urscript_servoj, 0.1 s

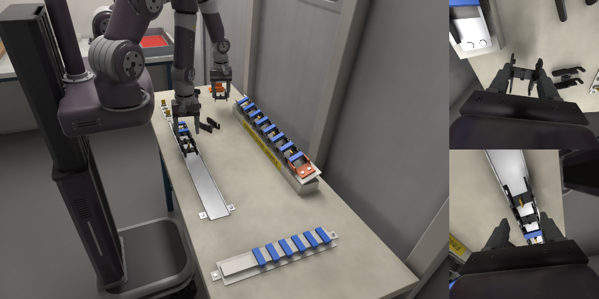R joints -36 38 28 125 -1 -10 -42, 257 -41 77, 0 0 -100, -99 17 0, 64. L joints 0 64 -13 108 -1 20 73, 478 192 87, 1 0 -100, -95 30 -1, 55. Torso joints 850. Base. Camera 50 -938 658, 30 75 -59, 93 -36 2
servoj([-0.6362, 0.6569, 0.4849, 2.1734, -0.0238, -0.1778, -0.7412]) # right
rq_move(82) # right
servoj([0.0016, 1.1212, -0.2192, 1.8869, -0.0112, 0.3429, 1.2702]) # left
rq_move(107) # left
set_torso([0.850])
set_base([0.000, 0.000, 0.0000])

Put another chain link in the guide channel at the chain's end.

servoj([-0.3903, 0.6332, 0.5413, 2.2300, -0.0018, -0.2614, -0.8423]) # right
servoj([-0.0755, 1.0676, -0.1892, 1.9681, -0.0002, 0.2975, 1.0367]) # left
rq_move(132) # left
set_base([0.000, 0.000, 0.0002])
